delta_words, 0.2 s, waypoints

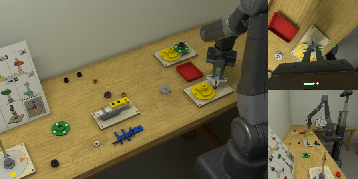R 336 978 1099, 0 100 0, 97 0 -26, 17. Camera 1061, 0 69 72, 100 0 0

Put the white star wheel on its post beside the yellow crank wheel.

R down 6 near 1 close 17
